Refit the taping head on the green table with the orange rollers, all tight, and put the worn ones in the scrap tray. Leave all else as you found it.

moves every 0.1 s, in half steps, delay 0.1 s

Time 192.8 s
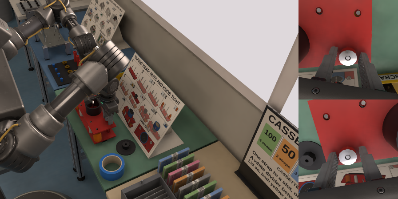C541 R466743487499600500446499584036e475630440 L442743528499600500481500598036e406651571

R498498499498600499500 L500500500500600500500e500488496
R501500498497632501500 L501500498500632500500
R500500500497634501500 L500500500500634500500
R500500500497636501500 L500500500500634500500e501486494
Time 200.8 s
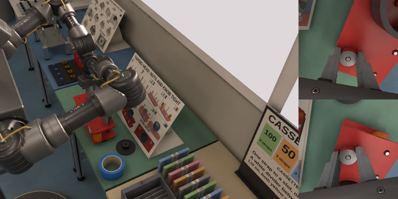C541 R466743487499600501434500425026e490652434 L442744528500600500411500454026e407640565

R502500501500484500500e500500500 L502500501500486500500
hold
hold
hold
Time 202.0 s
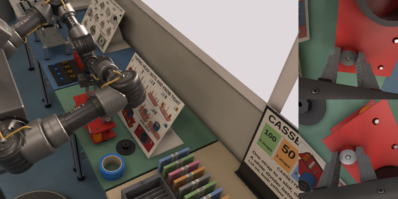C541 R466743487499600501408500460027e489651434 L442744528500600500409500459026e407640565

hold
hold
R501500498500528500500 L500500500500530500500
R501500498500556500500 L500500500500560500500
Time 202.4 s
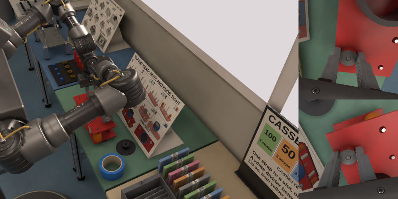C541 R466743487499600501409500460026e489651434 L442744528500600500409500459026e407640565

R500500500499574502500e497494501 L500500500500576500500
R500500500499574502500 L501500498500574500500
R500500500499568502500 L500500500500566500500
R500500500500560500500 L500500500500558500500
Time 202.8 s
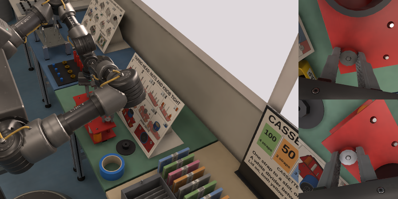C541 R466743487499600501400499502027e490651434 L442744528500600500400500503027e407639565

R500500500500538500500 L500500500500538500500
R500500500500518500500
hold
hold
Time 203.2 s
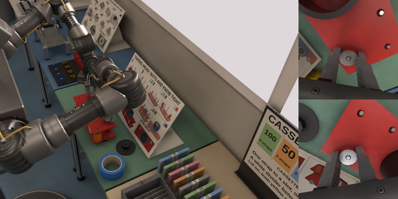C541 R466743487499600501403499524026e490652434 L442744528500600500403500523026e407639564

R500500500499502502516 L500500500500504500516
hold
hold
hold
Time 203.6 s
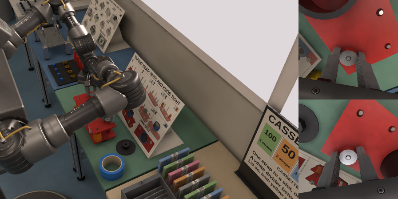C541 R466743487499600501403499524042e490652434 L442744528500600500403500525042e407639564

R500496500500500500500 L500496500
R499478497500498500500 L497474501e489476496
R501460489500492500540e497464485 L489450507500500500540e472458500
R507462460500474500540e509460459 L466432527500500500540e442448517
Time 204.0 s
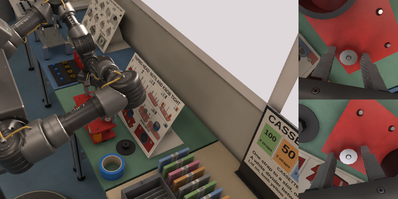C541 R466741487499600501403499524049e490650433 L442741528500600500403500525049e405635564

R512476426501452498540 L441426547500500500540e412450537
R518498395501428498539 L419428564500500500539e386456550
R521510383501412498500 L412432569e373478561
R522522377498402499500 L409436575e367492560
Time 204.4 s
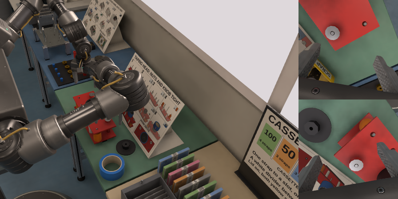C541 R469737472500600501401500489107e495645418 L431727538501600500403500525104e385627573

R523528375498398499500 L409438575e364496549
R523528379498404499500 L409442575e367494535
R521526383498414499500 L412448569e373498524
R516520403498434499500 L426458557e396502516
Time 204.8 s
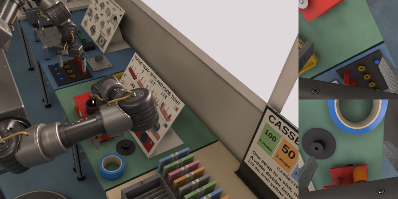C541 R473743446500600501433500426110e501647398 L411714553501600500403501525110e358627581

R513516429498454499500 L446470543
R507508463500476500500 L470484524
L489494512
hold
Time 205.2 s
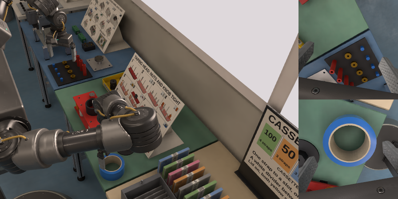C541 R475745436500600501450501414110e502649388 L404710559501600500403501525110e348628582

R500500500498500499500
hold
hold
hold
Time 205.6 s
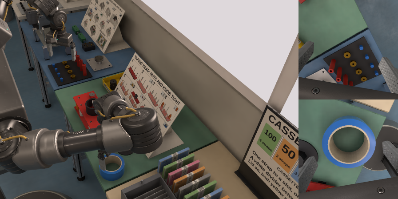C541 R475745436500600500450500413110e502649389 L404710559500600500403500525110e348628582

hold
L499500502
hold
R500500500
hold
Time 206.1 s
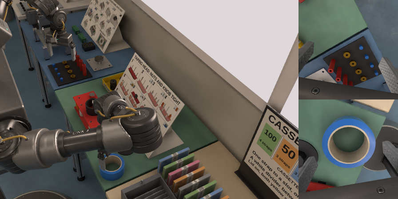C541 R475745436500600500450500413110e502649389 L404710559500600500403500525110e348628582

hold
R501516498
R503532499
R500538500
R502532501
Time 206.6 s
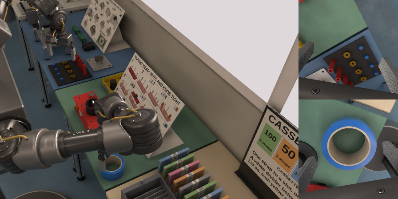C541 R475750436500600500450500413110e503653390 L404710559500600500403500525110e348628582

R500526500
R500524500500502500500
R498524499
R500528500
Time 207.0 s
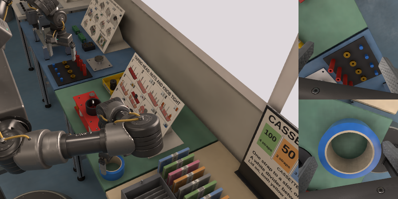C541 R475755436500600500449500414110e504658391 L404710559500600500403500525110e348628582

R500532500
R500532500500500500460
R500522500500500500460
R498510499500500500460
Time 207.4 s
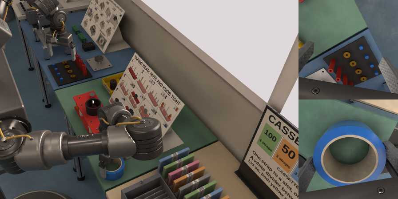C541 R475760436500600500449500414106e505662392 L404710559500600500403500525110e348628582

R500504500502500501490
R500504500502500501490
R500504500500500500490
hold
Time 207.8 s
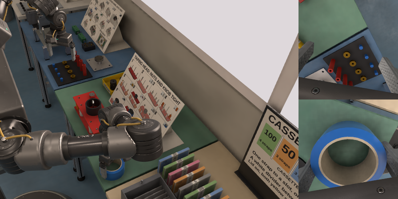C541 R475760436500600500449499414103e505662392 L404710559500600500403500525110e348628582

hold
hold
hold
R500470500502494501500
R500432500502486501500e487438486
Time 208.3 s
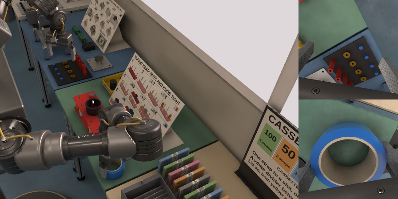C541 R475760436500600499449499414103e504662392 L404710559500600500403500525110e348628582

R499392506500474500500
R495370513500466500500
R490362526500458500500
R485368538500454500500
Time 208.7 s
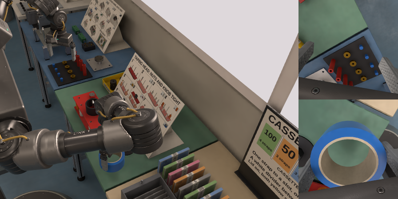C541 R475740438500600500465500406103e500643388 L404710559500600500403500525110e348628582

R473388563500450500500e458412541
R464412588500448500500e460428574
R453448609500448500500e462454607
R450476623500448500500e463478624
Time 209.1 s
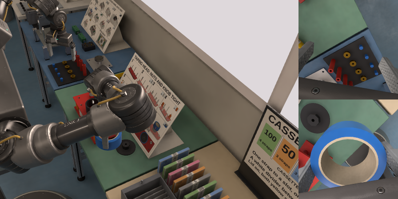C541 R468719453500600500502500400103e492629400 L404710559500600500403500525110e348628582

R446496630500448500500e458494633
R445500632502448501500e450498631
R445500628502450501500e444500622
R445502628503452499500e436502620
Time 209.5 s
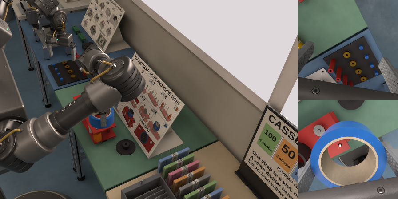C541 R458719478499600499536500407103e483628426 L404710559500600500403500525110e348628582

R449510625503456499500e431510613
R453520618503460499500 L500500500
R465532589502468501500
R477540556502478501500
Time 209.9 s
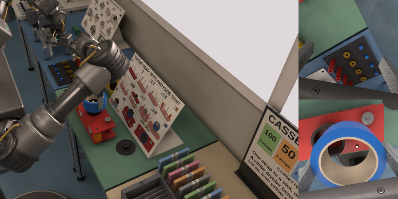C541 R450721499500600499558500418103e471631446 L404710559500600500403500525110e348628582

R492530523503488499500
R499514506
hold
hold
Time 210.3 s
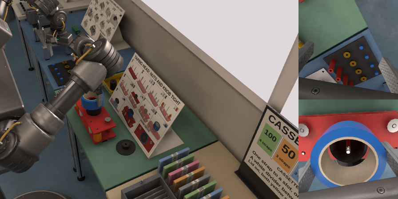C541 R448726504500600500564500423103e469634449 L404710559500600500403500525110e348628582

hold
R502502501
R504506500498502499500
R504510500
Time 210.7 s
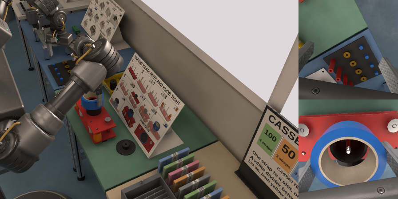C541 R448727504500600500564500423103e469634449 L404710559500600500403500525110e348628582

R502512501
R500512500
R498512499
R499512497
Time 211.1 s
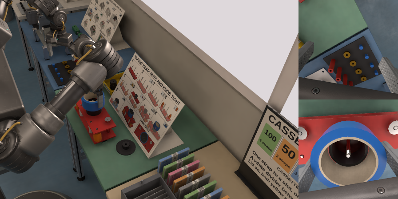C541 R448729504500600500563500423103e469636450 L404710559500600500403500525110e348628582

R501512498
hold
R500502500
hold
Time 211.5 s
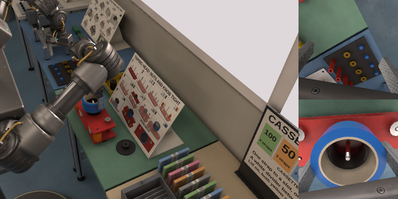C541 R448731504500600500563500423103e470637451 L404710559500600500403500525110e348628582

hold
R500520500 Le502494504
R501542498
R501548498
R501538498
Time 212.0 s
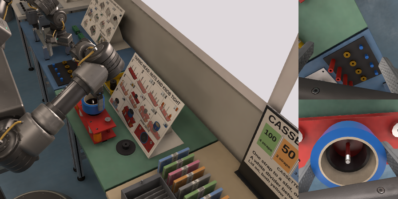C541 R448736504500600500563500423103e471641452 L404710559500600500403500525110e349627583

R500518500
hold
R498500499
hold
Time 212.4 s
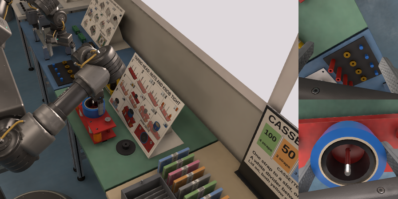C541 R448739504500600500563500423103e471642453 L404710559500600500403500525110e349627583

hold
R500500500500500500514
hold
hold
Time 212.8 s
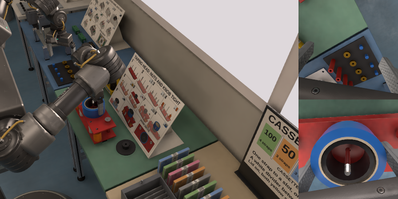C541 R448739504500600499563500423106e471642453 L404710559500600500403500525110e349627583

hold
R500486500
R500460500
R506436494500494500500
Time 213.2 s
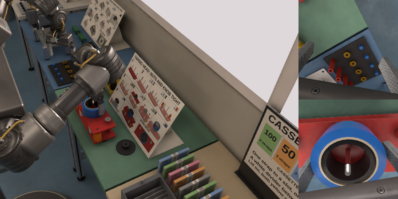C541 R448738504500600499563500423110e471641452 L404710559500600500403500525110e349627583

R513424485500484500500
R534436464500466500460
R565462438500448500460
R590494416500432500460e555470412
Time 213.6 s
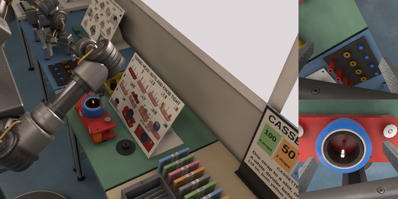C541 R452725500501600500574499433100e474631443 L404710559500600500403500525110e349627583

R602518406499424502460e560486408
R601540408499418502472e557502417
R593562415499416502500
R580578424500420500500
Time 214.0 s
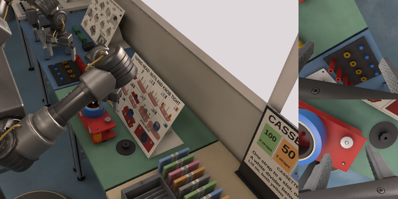C541 R473731480500600500599500485051e485631427 L404710559500600500403500525110e349627583

R574590432500424500500
R563588442500436500500
R551574455500452500500e539560467
R532548472501472498500e527546476
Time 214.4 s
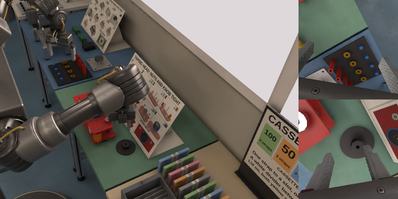C541 R486747469499600500596501528051e493641420 L404710559500600500403500525110e349627583

Re514524487
R502504497500496500500
hold
R500500500
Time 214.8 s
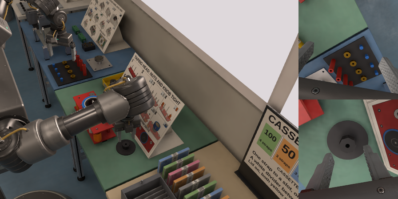C541 R487750467499600500594501533051e495644418 L404710559500600500403500525110e349627583

hold
R500504500
R498518499
R498536499
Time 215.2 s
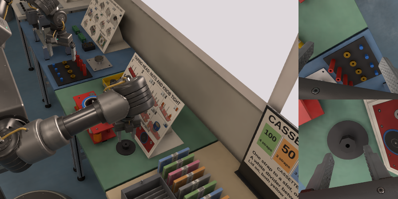C541 R488751467499600500594501533051e496645418 L404710559500600500403500525110e349627583

R500540500501500498500
R500534500
R500528500
R498524499e506526501
